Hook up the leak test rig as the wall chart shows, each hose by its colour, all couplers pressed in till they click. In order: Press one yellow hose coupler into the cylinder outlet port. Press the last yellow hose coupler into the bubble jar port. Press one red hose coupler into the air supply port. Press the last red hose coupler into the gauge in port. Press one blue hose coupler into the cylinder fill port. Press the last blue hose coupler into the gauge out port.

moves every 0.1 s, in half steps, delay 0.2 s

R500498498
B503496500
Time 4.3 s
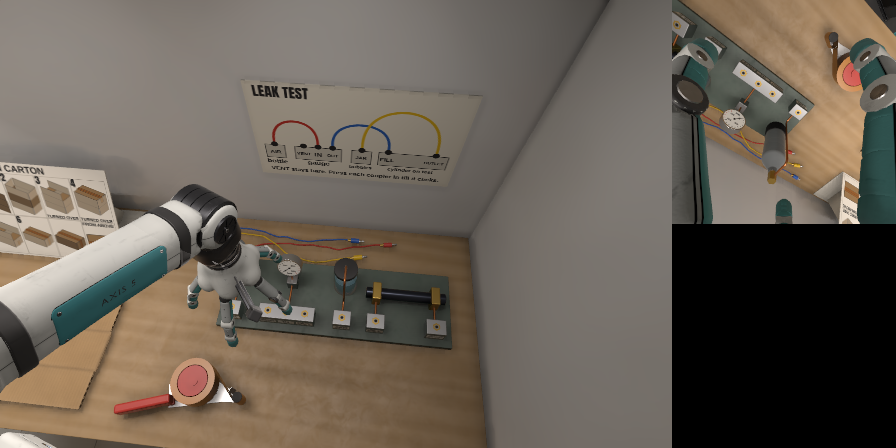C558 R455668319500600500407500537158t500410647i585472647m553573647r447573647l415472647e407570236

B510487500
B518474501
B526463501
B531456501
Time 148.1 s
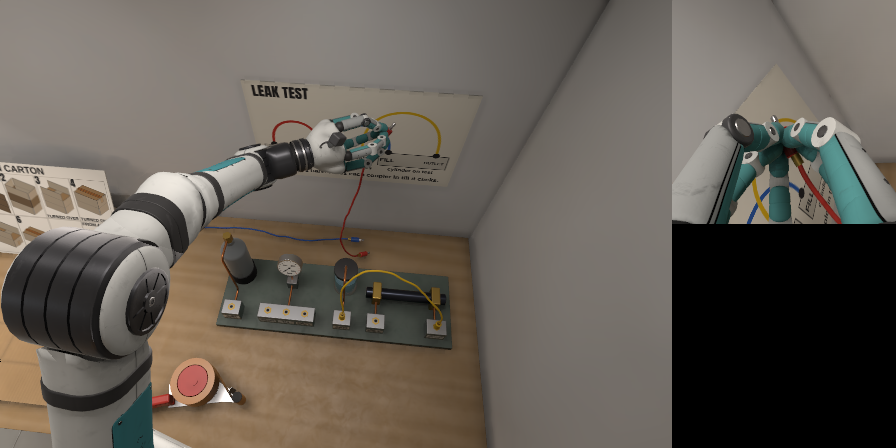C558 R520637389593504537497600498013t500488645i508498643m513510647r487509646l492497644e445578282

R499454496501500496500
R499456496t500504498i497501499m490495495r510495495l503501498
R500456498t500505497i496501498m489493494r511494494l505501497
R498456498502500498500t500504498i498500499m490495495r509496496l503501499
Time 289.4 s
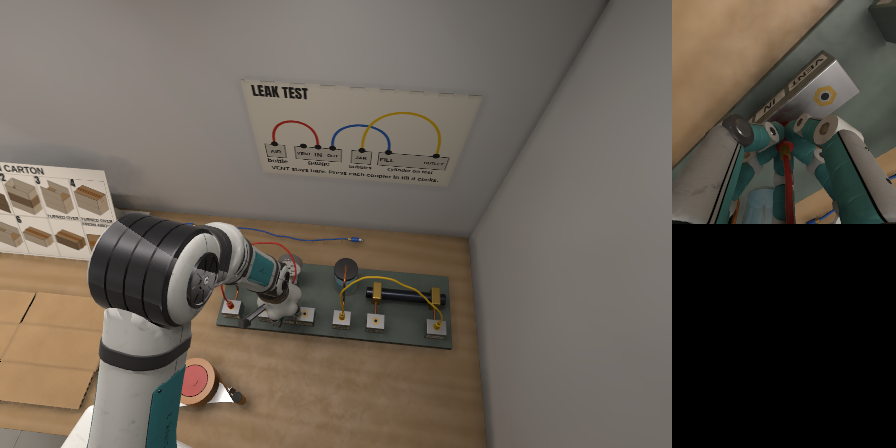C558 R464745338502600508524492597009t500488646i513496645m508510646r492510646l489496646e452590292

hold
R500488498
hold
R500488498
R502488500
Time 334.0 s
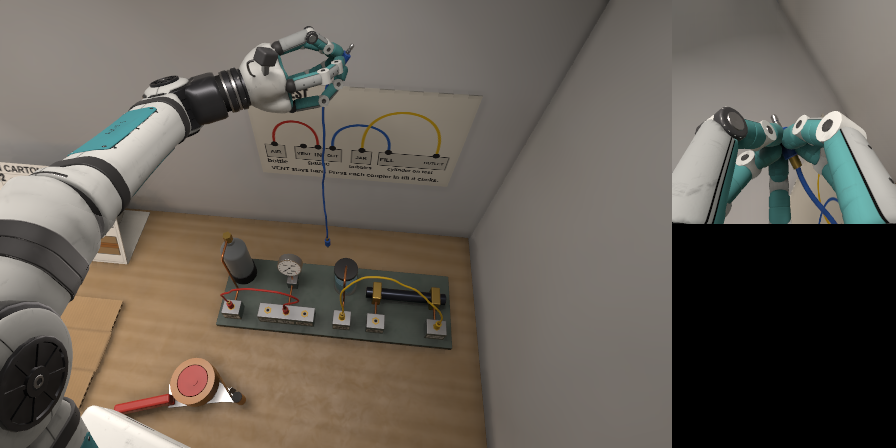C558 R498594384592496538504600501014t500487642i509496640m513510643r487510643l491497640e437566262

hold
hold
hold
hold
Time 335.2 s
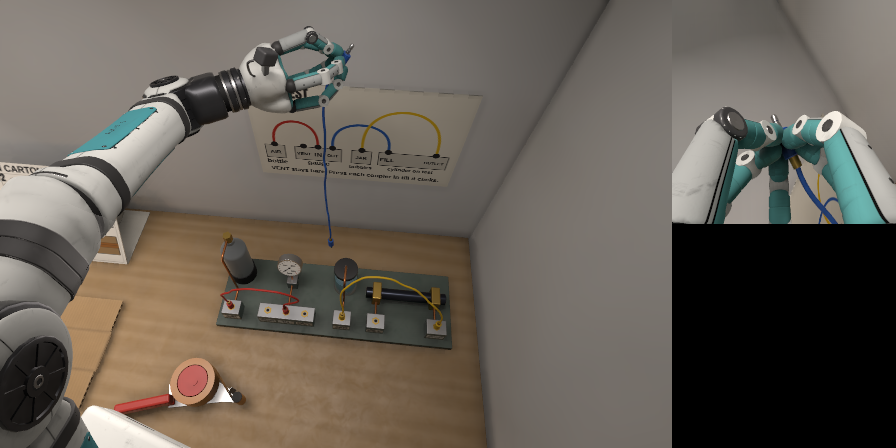C558 R498594384592496538504600501014t500487642i509496640m513510643r487510643l491497640e437566262

hold
hold
R503494486
R503488476
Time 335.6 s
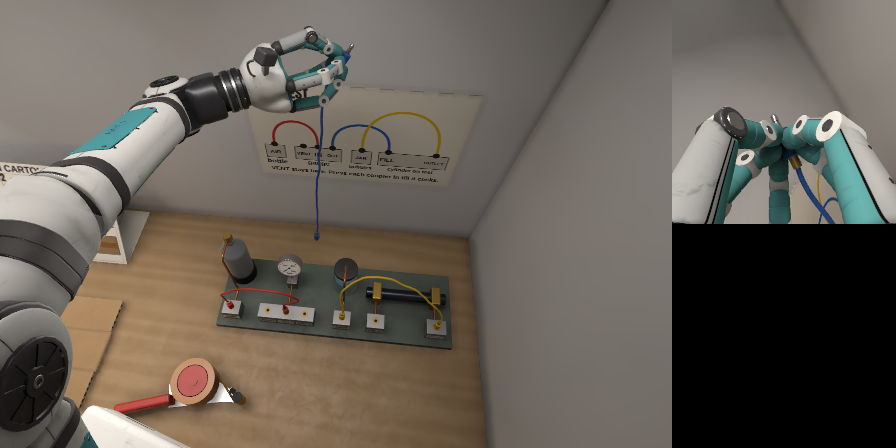C558 R498594384592496538504600501014t500487642i509497640m513510643r487510643l491497640e437566262

R499484465
R498482459
R496482456
R496484456500502500500
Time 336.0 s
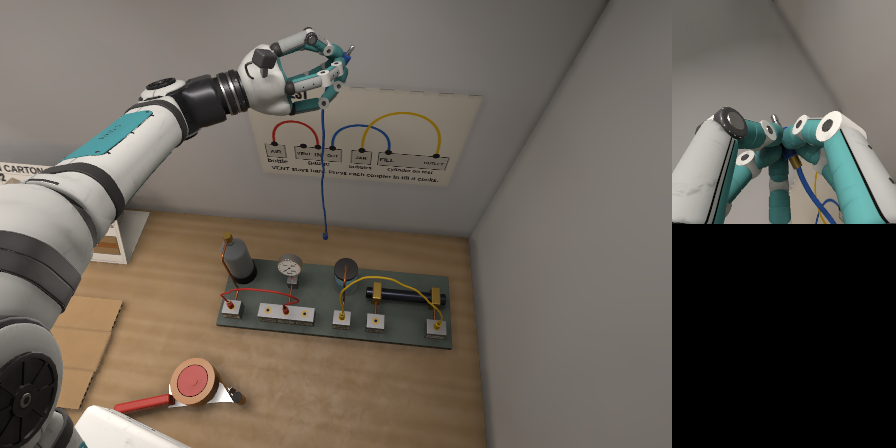C558 R498592380592496538504600501014t500487642i509497640m513510643r487510643l491497640e436565258

R496488456
R499490455
R499492455502502500500
R499494453
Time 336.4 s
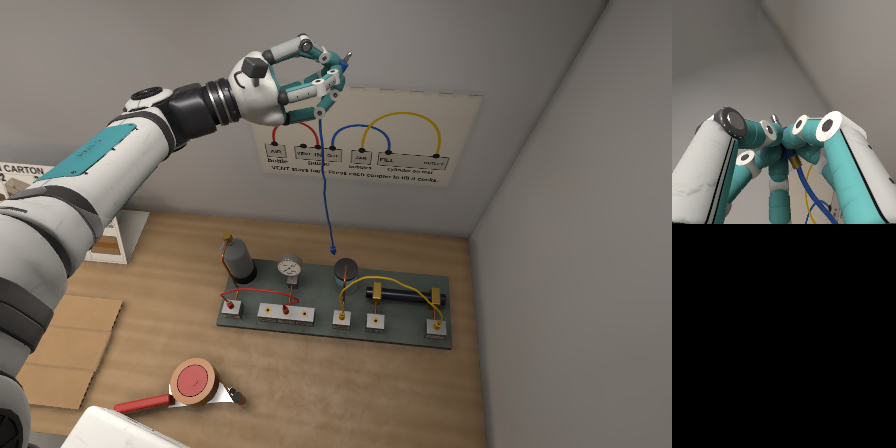C558 R497589371593496537504600501014t500487642i509496640m513510643r487510643l491497640e436562250

R497498455500502502500
R497502455500504502500
R499506455500504502500
R499506453500504502500
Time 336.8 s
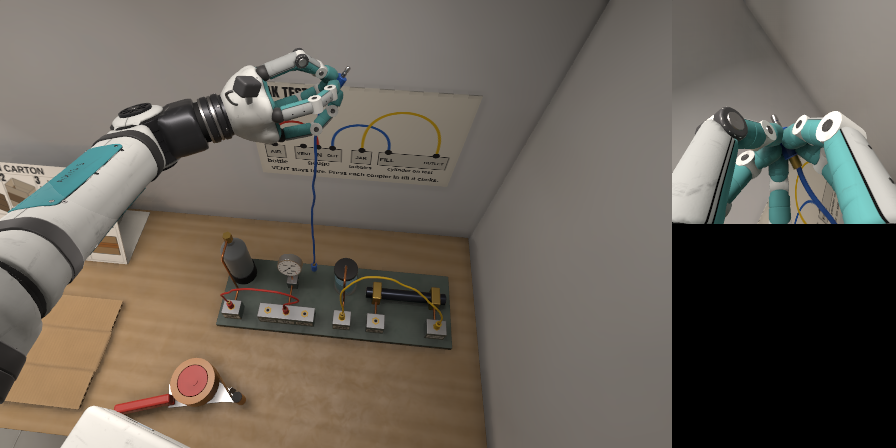C558 R496588362593496537504600502014t500487642i509496640m513510643r487510643l491497640e435561241

R499506453500504502500
R499508455
R501510455499504504500
R500512457
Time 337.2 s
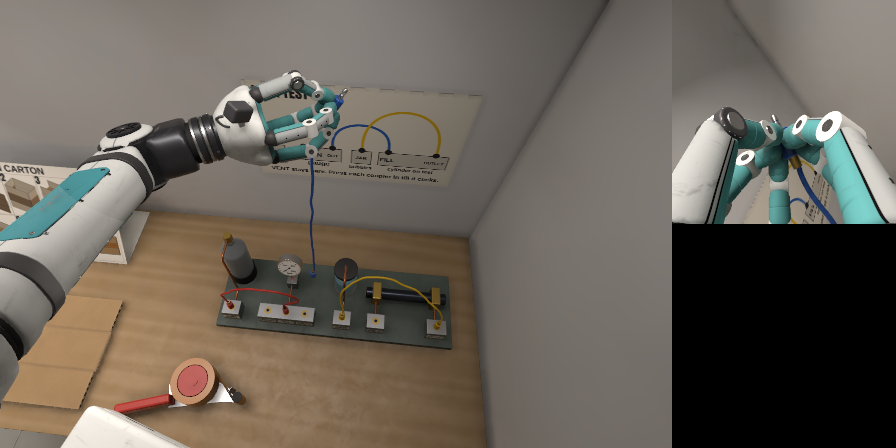C558 R495590352594497534503600501014t500487642i509497640m513510643r487510643l491497640e435560234

R502512460
R502512460500504502500
R504512458
R506514460500504502500
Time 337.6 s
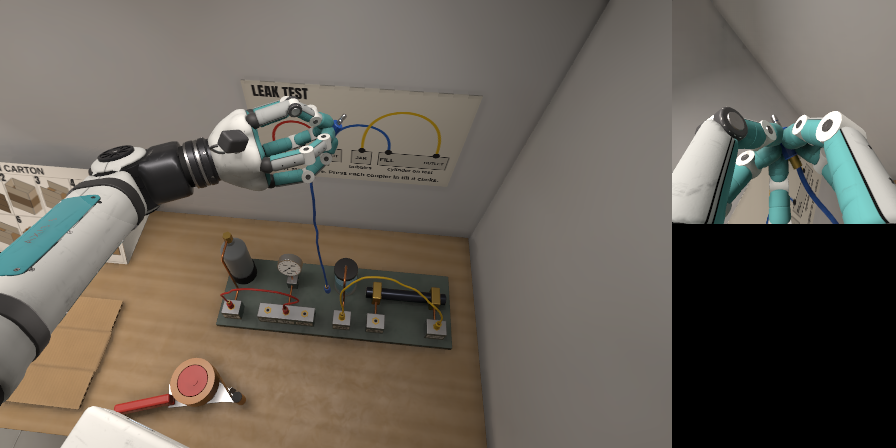C558 R495593342595499533501600501014t500487642i509497640m513510643r487510643l491497640e435560225

R508514459500506502500
R508518461
R510520461500504502500
R512520462500506502500
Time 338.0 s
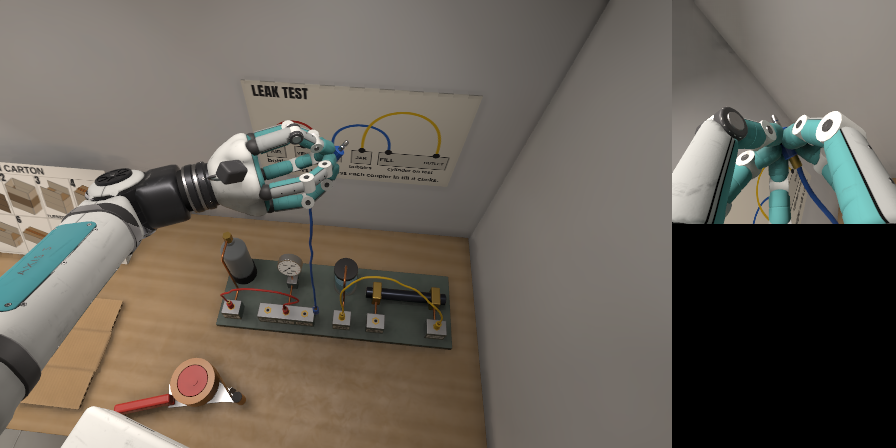C558 R495596335595500530500600500014t500487642i509497640m513510643r487510643l491497640e435560221

R512520462
R511522463500504502500
R510518467500504502500
R509512477
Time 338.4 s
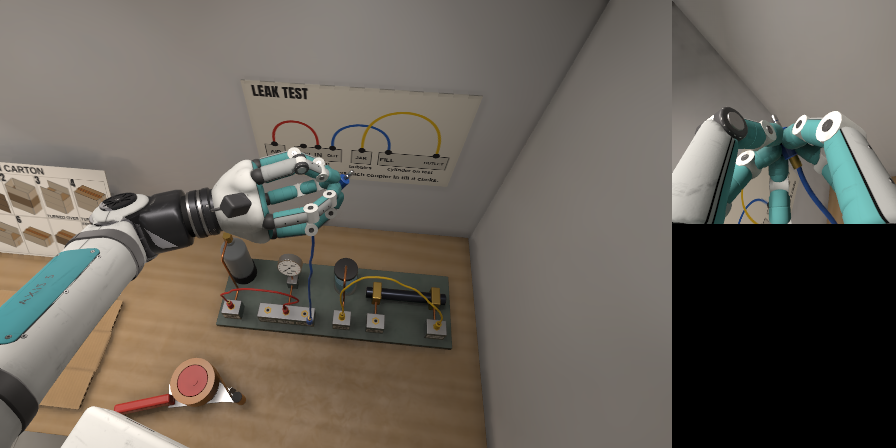C558 R497601326596501527499600500014t500487642i509497640m513510643r487510643l491497640e435561215

R506506489500502500500
hold
R502500498
hold
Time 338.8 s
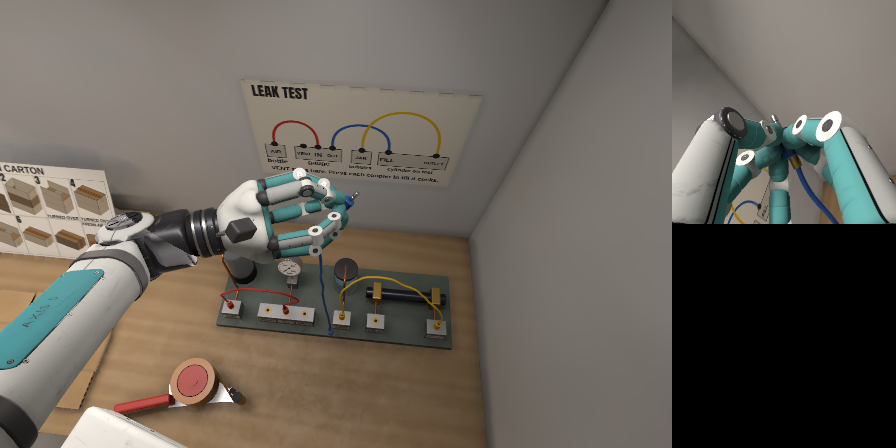C558 R498604322597501525499600500014t500487642i509497640m513510643r487510643l491497640e435561214

hold
hold
R502500500
hold
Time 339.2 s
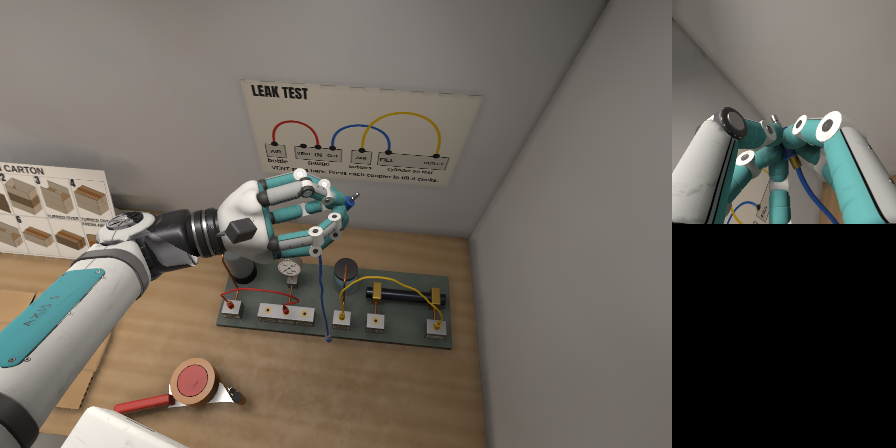C558 R498604322597501525499600500014t500487642i509497640m513510643r487510643l491497640e435561214

hold
hold
hold
hold
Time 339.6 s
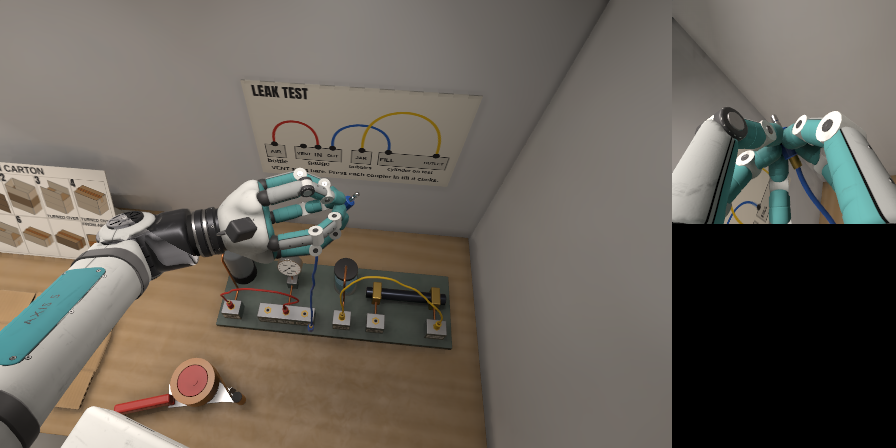C558 R498604322597501525499600500014t500487642i509497640m513510643r487510643l491497640e435561214

hold
hold
hold
hold
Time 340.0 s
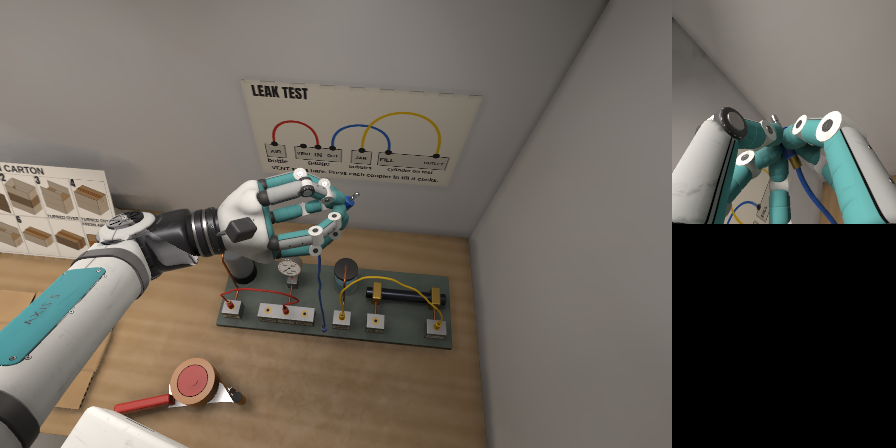C558 R498604322597501525499600500014t500487642i509497640m513510643r487510643l491497640e435561214

hold
hold
hold
hold
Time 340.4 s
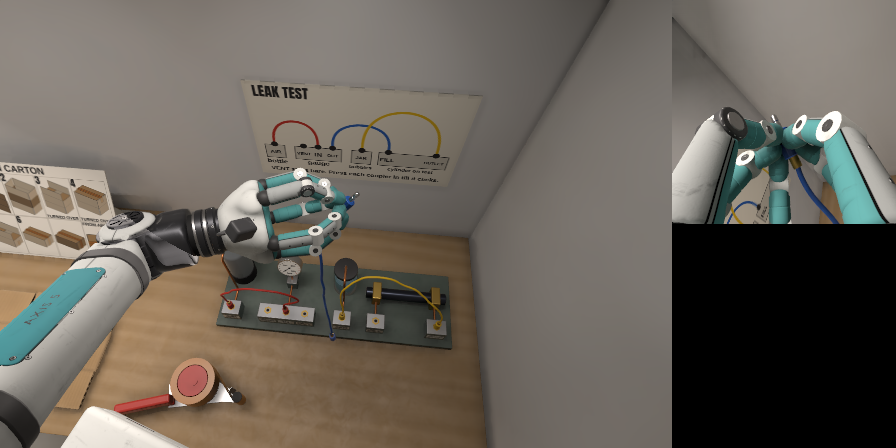C558 R498604322597501525499600500014t500487642i509497640m513510643r487510643l491497640e435561214

hold
hold
hold
hold
